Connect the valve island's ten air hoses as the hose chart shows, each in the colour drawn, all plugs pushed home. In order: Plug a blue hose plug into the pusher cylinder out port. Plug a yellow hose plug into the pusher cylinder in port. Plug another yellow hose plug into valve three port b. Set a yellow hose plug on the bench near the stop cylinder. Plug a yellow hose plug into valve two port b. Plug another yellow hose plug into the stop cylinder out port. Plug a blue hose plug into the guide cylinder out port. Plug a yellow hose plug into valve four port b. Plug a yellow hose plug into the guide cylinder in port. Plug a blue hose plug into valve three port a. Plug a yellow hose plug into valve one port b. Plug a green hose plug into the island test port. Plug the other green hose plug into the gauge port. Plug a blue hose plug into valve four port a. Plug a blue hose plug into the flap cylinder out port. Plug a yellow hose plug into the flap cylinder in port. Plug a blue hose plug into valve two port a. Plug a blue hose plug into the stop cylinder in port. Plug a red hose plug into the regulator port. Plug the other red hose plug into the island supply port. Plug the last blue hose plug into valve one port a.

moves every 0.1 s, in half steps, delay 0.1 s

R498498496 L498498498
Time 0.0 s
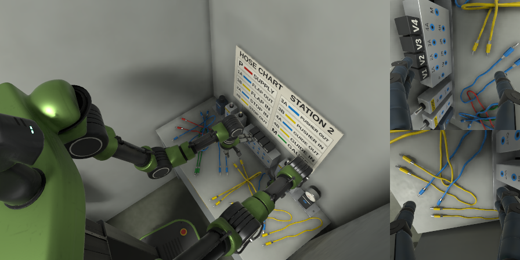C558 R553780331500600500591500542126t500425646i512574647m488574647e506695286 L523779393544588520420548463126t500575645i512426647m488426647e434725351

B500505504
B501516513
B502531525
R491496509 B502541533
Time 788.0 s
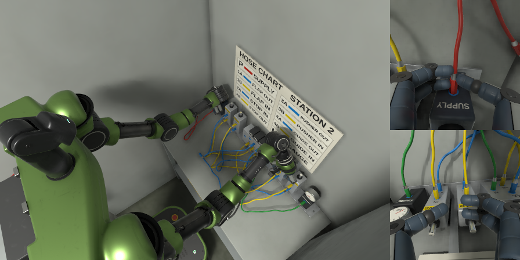C558 R568778355507600505446500584018t500482630i512516631m488517631e492739309 L495806472504600503447500585005t500511627i512490630m488488630e436737400

L500498498t500507502i500494500m500496500
Lt500506502m500497500
Lt500502501i500498500m500499500
hold
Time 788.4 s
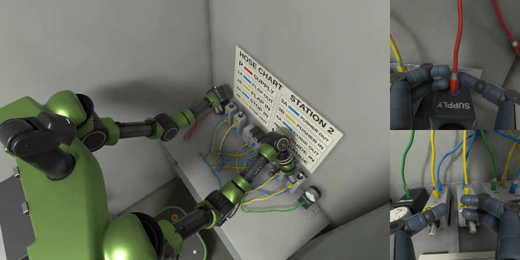C558 R568778355507600505446500584018t500482630i512516631m488517631e492739309 L496806472504600503447500585017t500518629i512484630m488484631e436737400

Lt500499500
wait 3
L491486495500500498500
L487474492502500498500
L482462488503500496500
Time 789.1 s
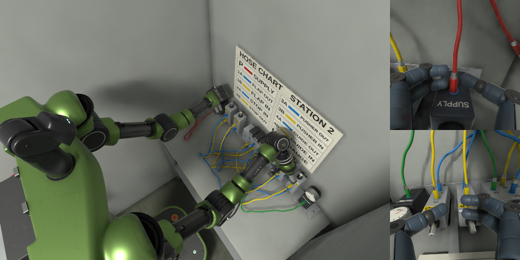C558 R568778355507600505446500584018t500482630i512516631m488517631e492739309 L495805472505600503447500585017t500518630i512483630m488483631e436737400

L480458486503500496500
L484468488
L491482493
hold
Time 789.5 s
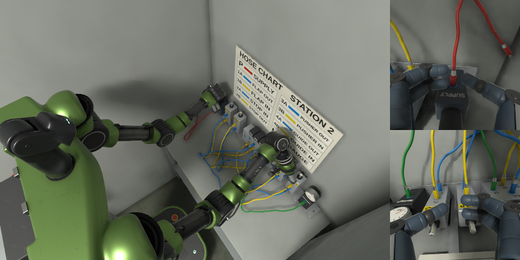C558 R568778355507600505446500584018t500482630i512516631m488517631e492739309 L492799470507600505447500585017t500518630i512483630m488483631e431742397

hold
hold
L494496499500494498500
L488494498500486498500
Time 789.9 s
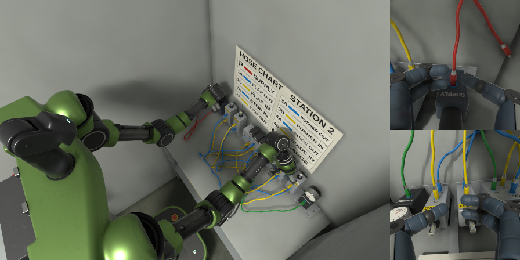C558 R568778355507600505446500584018t500482630i512516631m488517631e492739309 L492799470507600504447500585017t500518630i512483630m488483631e431742396

L480492499500476496500
L474490499500470496500
L470492500497464494500
L468494502498462496500
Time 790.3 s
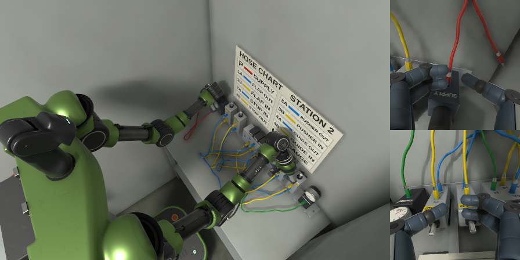C558 R568778355507600505446500584018t500482630i512516631m488517631e492739309 L489798470509599505435502576017t500518630i512483630m488483631e430743397

L468494506498462496500
L469496508498464496500t500501500m500499500
L469500508498464496500
L469504510496462497500
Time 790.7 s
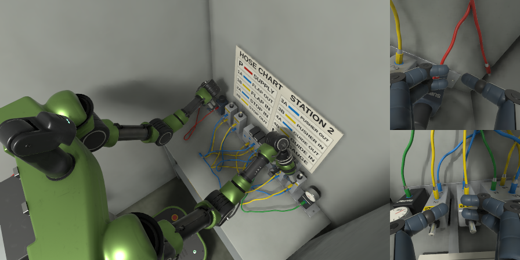C558 R568778355507600505446500584018t500482630i512516631m488517631e492739309 L483797472510599506419505558018t500518630i512483630m488483631e429743398

L467510512495462495500
L468518514495462495500
L468524516495462495500
L470526518497464494500
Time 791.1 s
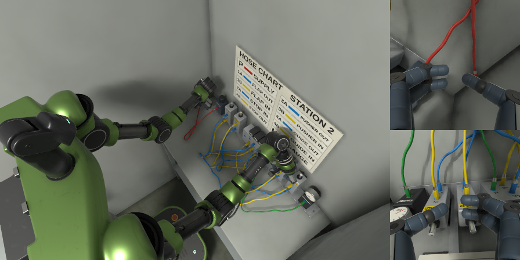C558 R568778355507600505446500584018t500482630i512516631m488517631e492739309 L478800474512599506408509537019t500519630i512483630m488482631e427742401

L472532516497464494500
L474538515497464494500
L479540513499468494500
L483538510499474494500
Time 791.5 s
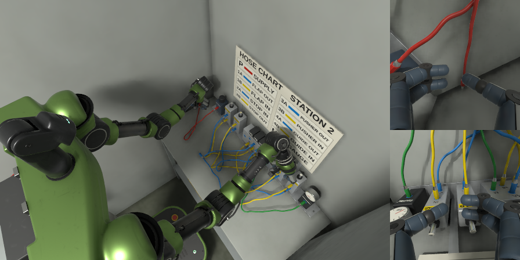C558 R568778355507600505446500584018t500482630i512516631m488517631e492739309 L473806478514599507402513515019t500519630i512483630m488482631e426740405

L490532503500482496500
L492524501500488498500
hold
hold
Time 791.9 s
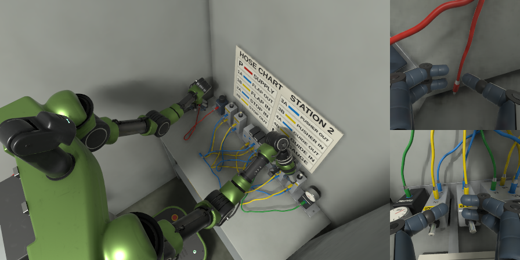C558 R568778355507600505446500584018t500482630i512516631m488517631e492739309 L471812479516598508401515504019t500519630i512483630m488482631e426739407

L500498498
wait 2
L496510502498504498500t500499499
L493524507498506498500t500497498i500502499m500502499
L493536509498506500500t500499500i500500501m500501500
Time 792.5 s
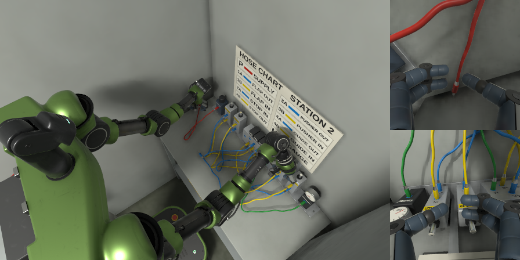C558 R568778355507600505446500584018t500482630i512516631m488517631e492739309 L471813479516598508401515504019t500518630i512483630m488482631e426738408

L497536504t500498499i500501499m500502499
L498524500t500500501i500500501m500501501
hold
hold
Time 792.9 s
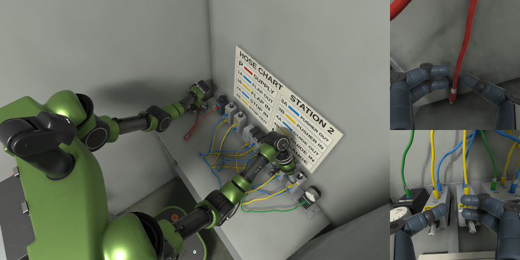C558 R568778355507600505446500584018t500482630i512516631m488517631e492739309 L471820481516599506401515507015t500517629i512484630m488484630e428735412

Lt500496500i500504500m500504500
Lt500495500i500505500m500506500
Lt500495500i500505500
Lt500495500i500505500m500506500
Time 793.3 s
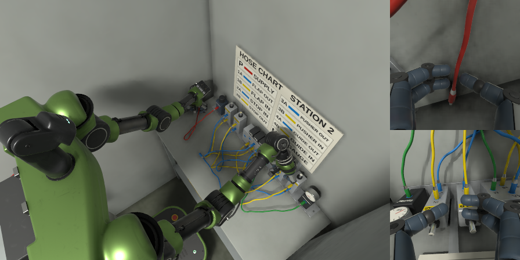C558 R568778355507600505446500584018t500482630i512516631m488517631e492739309 L471820481516599506401515507010t500514629i512486631m488487631e428735412

Lt500495500i500505500m500506500
Lt500495500i500505500m500506500
Lt500494499i500506499m500506499
Lt500499499i500507499m500507499
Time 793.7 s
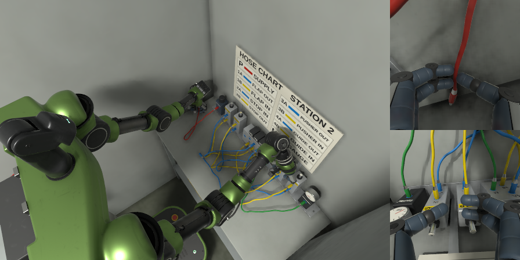C558 R568778355507600505446500584018t500482630i512516631m488517631e492739309 L471820481516599506401515507002t500511631i512490632m488492632e428735412

Lt500497498i500503498m500503498
Lt500494496i500505497m500505496
Lt500490494i500506495m500507495
Lt500489494i500507495m500508495
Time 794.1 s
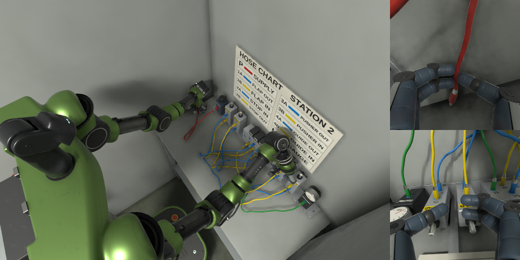C558 R568778355507600505446500584018t500482630i512516631m488517631e492739309 L471820481516599506401515507002t500511631i512492632m488493632e428735412

hold
hold
hold
hold
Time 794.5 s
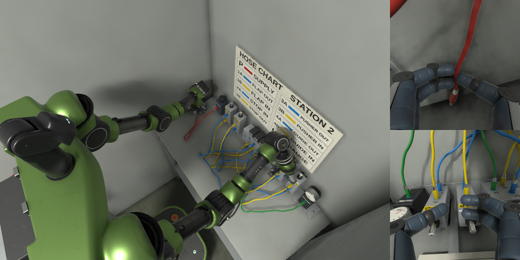C558 R568778355507600505446500584018t500482630i512516631m488517631e492739309 L471820481516599506401515507001t500510630i512491632m488493632e428735412

hold
L499492492
L499486488500502500500
L498482484500506500500
L498478480500508500500
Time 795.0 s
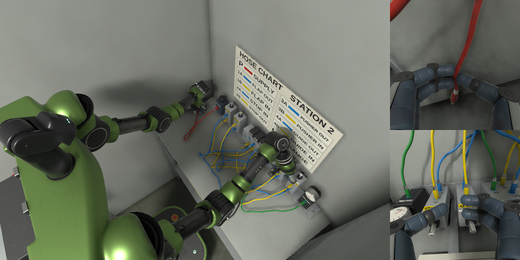C558 R568778355507600505446500584018t500482630i512516631m488517631e492739309 L471819480516599506401515507001t500510630i512492632m488493632e427736410

L500476480500510500500
L499476478500510500500
L500480480500510500500
L498482482
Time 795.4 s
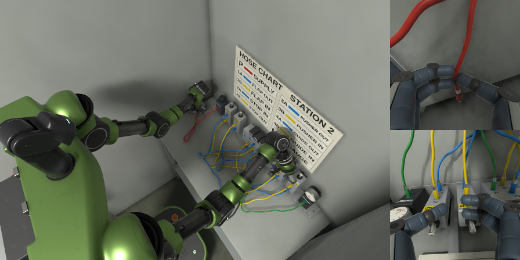C558 R568778355507600505446500584018t500482630i512516631m488517631e492739309 L471816477516599505402515513001t500510630i512491632m488493632e425740406

L498486486500506500500
L497490490
hold
L497496494
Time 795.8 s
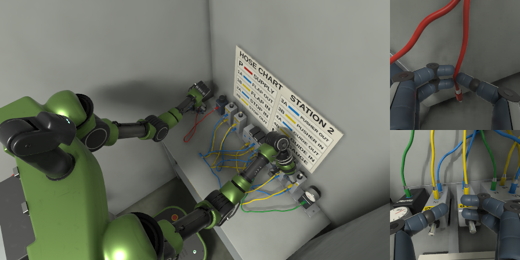C558 R568778355507600505446500584018t500482630i512516631m488517631e492739309 L471813475516599505403515517001t500510630i512491632m488493632e423743403

hold
hold
L500498498
hold
hold
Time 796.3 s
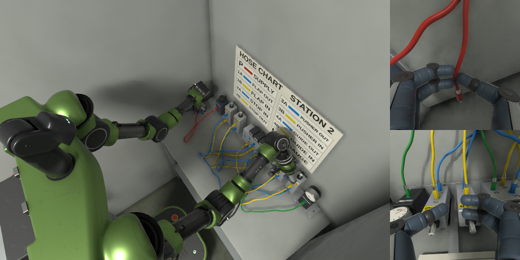C558 R568778355507600505446500584018t500482630i512516631m488517631e492739309 L470813475516599504403515517000t500510630i512491632m488493632e423743403

hold
L499488492504504500500
L498474486506510499500
L499456476510516499500
L500444470514522498500
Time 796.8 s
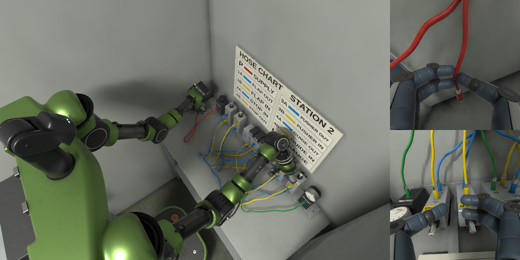C558 R568778355507600505446500584018t500482630i512516631m488517631e492739309 L470811474517598506403515519000t500510630i512491632m488493632e422745401

L503442463516526498500
L505446459516528498500
L509452457514530496500
L511458456512532497500
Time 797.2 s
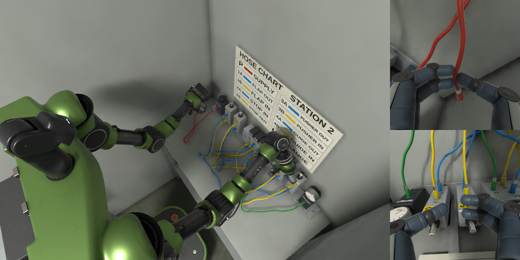C558 R568778355507600505446500584018t500482630i512516631m488517631e492739309 L471802468519597512407514535000t500510630i512491632m488493632e417751392

L516464454510532497500
L518466453510532497500
L522470451508534497500
L522472451508534497500
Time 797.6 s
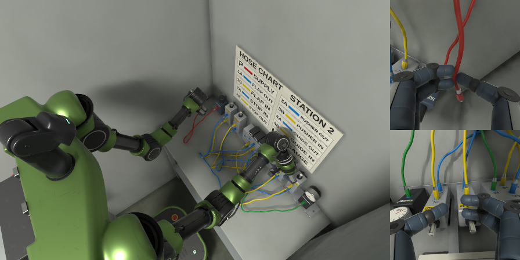C558 R568778355507600505446500584018t500482630i512516631m488517631e492739309 L474795460524596514417513554000t500510630i512491632m488493632e413755384

L524474449505534495500
L526478446505532495500
L529480444503532496500
L533486439504532498500
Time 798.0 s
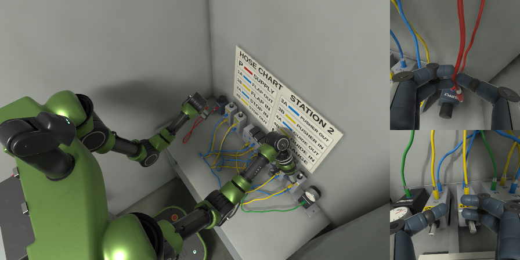C558 R568778355507600505446500584018t500482630i512516631m488517631e492739309 L479790451529595512430512570000t500510630i512491632m488493632e410758379

L537490439504532498500
L539496439502532498500
L541496442502530498500
L543498442502528500500
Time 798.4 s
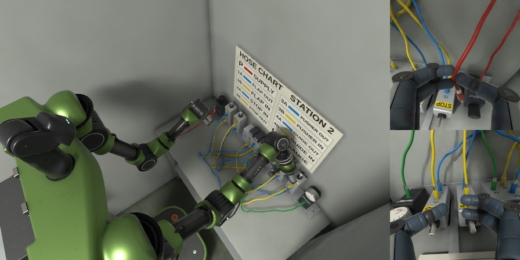C558 R568778355507600505446500584018t500482630i512516631m488517631e492739309 L485788440532594508446511583000t500509630i512491632m488493632e408759374

L541498442502526500500
L541498444502524500500
L541498444502522498500
L544498446500518498500
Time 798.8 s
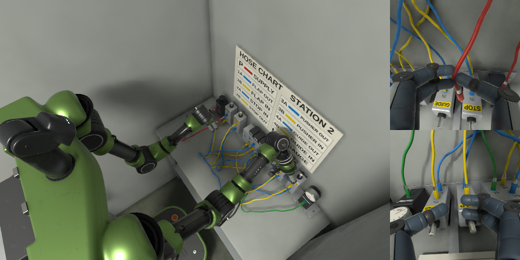C558 R568778355507600505446500584018t500482630i512516631m488517631e492739309 L494788429533594504462510592000t500509630i512491632m488493632e409759371

L546500446500514498500
L548502446
L548510446500506500500
L550516449
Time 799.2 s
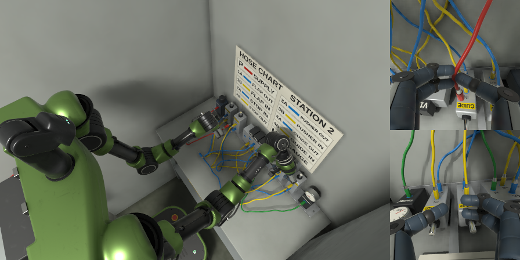C558 R568778355507600505446500584018t500482630i512516631m488517631e492739309 L501789420534594501469510595000t500509630i512491632m488493632e412759370

L549524454
L547532458
L538544467
L529554476500500498500
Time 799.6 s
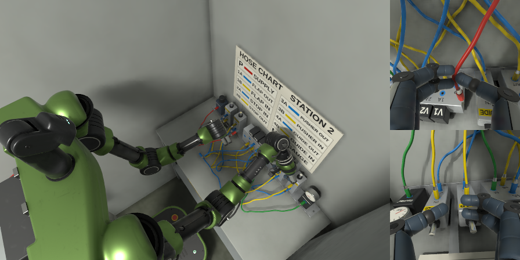C558 R568778355507600505446500584018t500482630i512516631m488517631e492739309 L511793412534594501471510595000t500509630i512491632m488493632e416758368

L521556487500498498500
L513550494502496498500
L508538499
L504528500502498498500
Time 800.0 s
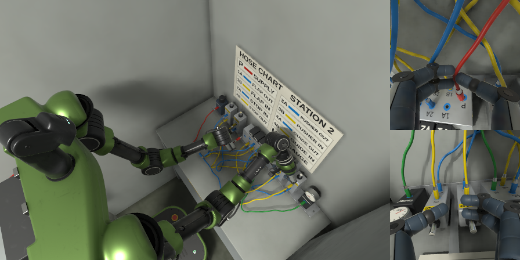C558 R568778355507600505446500584018t500482630i512516631m488517631e492739309 L515803409534594501470510595000t500509630i512492632m488493632e418757368

L500514500500498498500
hold
hold
hold
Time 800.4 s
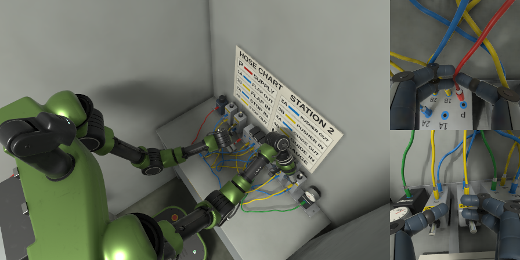C558 R568778355507600505446500584018t500482630i512516631m488517631e492739309 L516807409535594502468510594000t500509630i512492631m488493632e419757368

hold
hold
L498500500
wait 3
L501498506502506498500
L503498512503510494500
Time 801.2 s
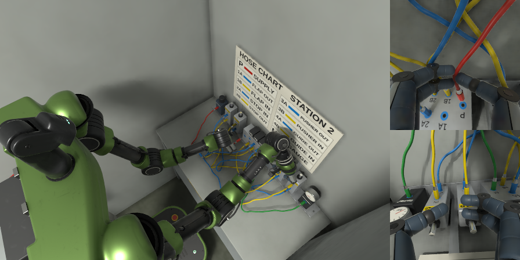C558 R568778355507600505446500584018t500482630i512516631m488517631e492739309 L516807409535593502469510595000t500509630i512492631m488493632e418757368

L508498513501510494500
L509498511
L509498509
L509498505
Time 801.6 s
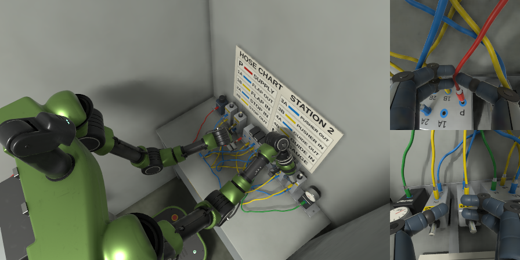C558 R568778355507600505446500584018t500482630i512516631m488517631e492739309 L518807411538593500474510596000t500509630i512492631m488493632e418757368

L508498503502500500500
L506498503
L506498503
L506498503
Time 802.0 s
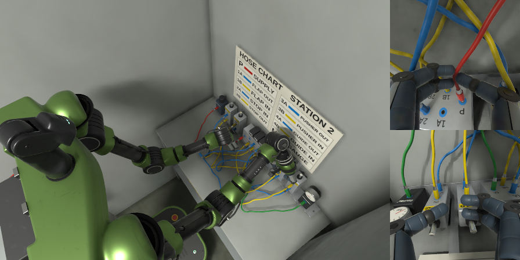C558 R568778355507600505446500584018t500482630i512516631m488517631e492739309 L519807412538593501474510596000t500509630i512492631m488493632e420756369

L507498505
L507498505
hold
hold
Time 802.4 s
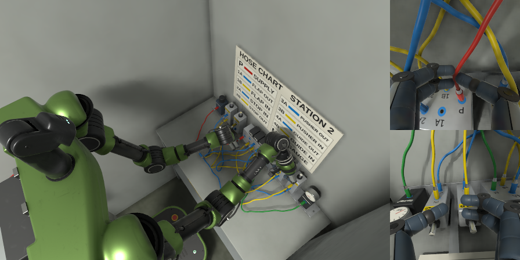C558 R568778355507600505446500584018t500482630i512516631m488517631e492739309 L521807413538593501474510596000t500509630i512491631m488493632e421756370

hold
L502498500
L504498501
hold
hold
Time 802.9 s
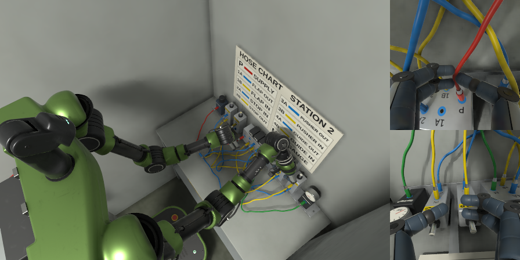C558 R568778355507600505446500584018t500482630i512516631m488517631e492739309 L521807413538593501474509596000t500509630i512491631m488493631e422755370

hold
L500498500498498502500
L502498502499496504500t500494496i500505497m500505497
L506498503497492506500t500501498i500499498m500498498
L509498505495486511500t500502499i500498499m500496499
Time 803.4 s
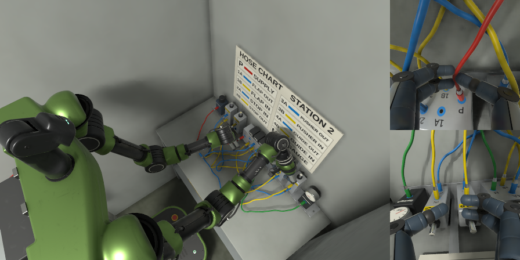C558 R568778355507600505446500584018t500482630i512516631m488517631e492739309 L521807414537593501473510596000t500509630i512491632m488493631e423755370

L513496506494482515500t500507500i500494500m500492500
L513496508494480517500t500508500i500493500m500492500
L513496508492478517500t500506500i500494500m500495500
L511496507492480517500i500497500
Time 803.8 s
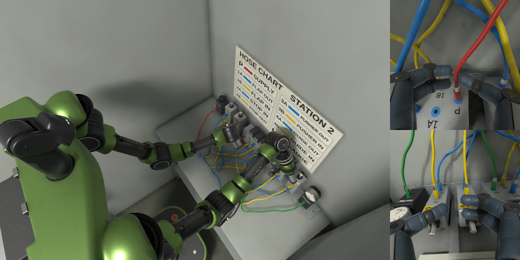C558 R568778355507600505446500584018t500482630i512516631m488517631e492739309 L523807415529596501463510592011t500515629i512487631m488486631e430751372

L511496507492480515500
L511498507494484513500
L511498507495488509500t500499500
L509498507497492506500
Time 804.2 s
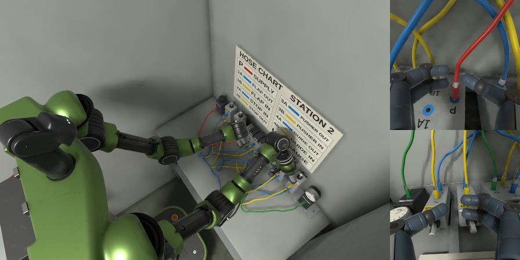C558 R568778355507600505446500584018t500482630i512516631m488517631e492739309 L526807416520598500451510586016t500517629i512484631m488484630e440744375

L509498507
L509496507
hold
L502496502
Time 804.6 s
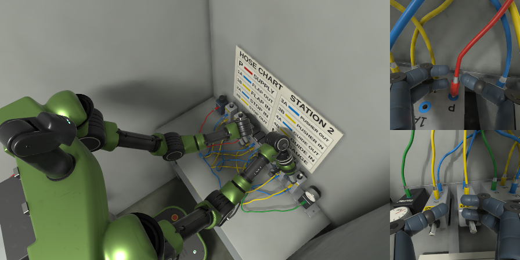C558 R568778355507600505446500584018t500482630i512516631m488517631e492739309 L528807418517599499447510584015t500517629i512484631m488484630e445740377

hold
hold
hold
L498498500498506500500
L498498502498510502500t500496500i500504500m500504500
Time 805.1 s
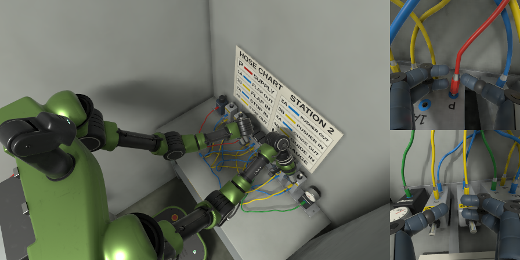C558 R568778355507600505446500584018t500482630i512516631m488517631e492739309 L528807418517599499447510584015t500517629i512484631m488484630e446739377

Lt500495500i500505500m500505500
Li500505500
L498498498500502500500t500502500i500505500m500501500
Li500505500
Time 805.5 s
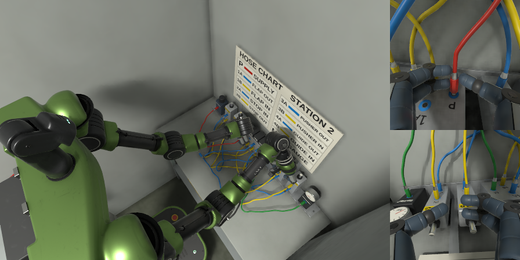C558 R568778355507600505446500584018t500482630i512516631m488517631e492739309 L528807418516599497451510587009t500513630i512488631m488487631e446739378

Lt500496498i500502499m500503499
Lt500487494i500506496m500508496
Lt500482489i500510493m500512493
Lt500482487i500512492m500513492
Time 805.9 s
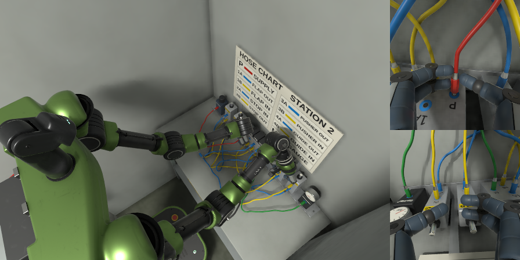C558 R568778355507600505446500584018t500482630i512516631m488517631e492739309 L528807418516599497452510587007t500513629i512490631m488488631e446739378

Li500513492m500514492
hold
L498496498497498504500t500484489
L498494498495498509500
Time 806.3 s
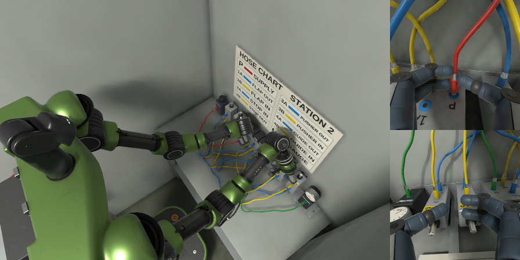C558 R568778355507600505446500584018t500482630i512516631m488517631e492739309 L528807418516599497451510587005t500511628i512490630m488488630e446739378

L500494500
L502496502
L504496503
hold
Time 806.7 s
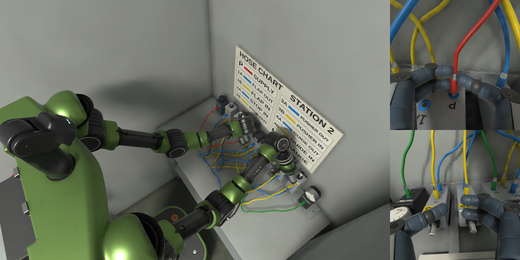C558 R568778355507600505446500584018t500482630i512516631m488517631e492739309 L528806418512599495450510586005t500511628i512490630m488488630e448736379

L506496503
L507496505
L509496505
L511496507
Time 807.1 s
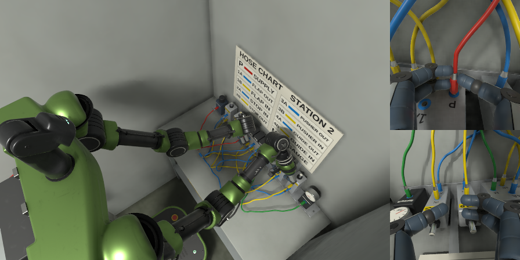C558 R568778355507600505446500584018t500482630i512516631m488517631e492739309 L529806419512599495450510586005t500511628i512490630m488488630e449735379

L511496507
L511494507
L511494507
hold
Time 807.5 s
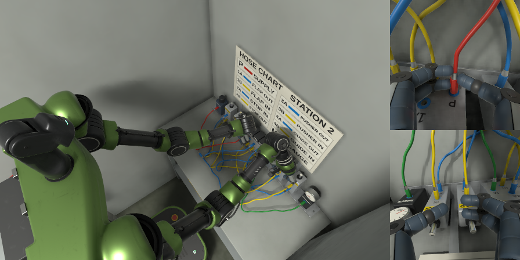C558 R568778355507600505446500584018t500482630i512516631m488517631e492739309 L530806419512599495450510586005t500511628i512490630m488488630e451734380

hold
hold
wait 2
L502496502
L500496500
